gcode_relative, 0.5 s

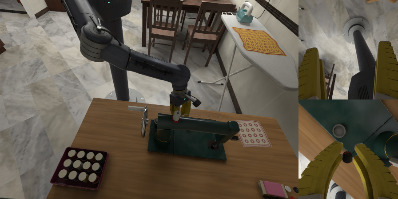R 775 -204 85, 35 -9 -93, -25 -97 0, 22. L 362 -49 493, 0 0 -100, -47 -88 0, 110. Camera 878 -619 698, -39 49 -78, 75 66 5

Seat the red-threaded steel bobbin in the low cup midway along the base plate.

T1 G91 G1 X58.2 Y13.0 Z-12.9 A0.0 B0.0 C0.0 S16.5
T2 G91 G1 X0.0 Y0.0 Z0.0 A0.0 B0.0 C0.0 S110.2
